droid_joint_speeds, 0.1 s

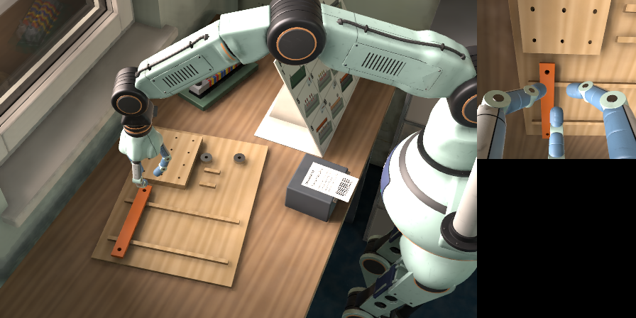R joints -22 62 59 -1 57 -140, 609 244 100, -1 0 -100, -95 31 1, 30, tips 0 -23 147, 20 11 147, -19 12 146. Torso joints 322. Base. Camera 85 963 1149, 25 -61 -75, -92 -40 1

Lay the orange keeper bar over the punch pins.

[-0.21, 0.48, -0.71, 0.09, 0.25, -0.92, 0.79, 0.000, 0.000, 0.000, 0.000, 0.000, 0.000, 0.000, 0.000, 0.000, 0.000, 0.000, 0.000, 0.00]
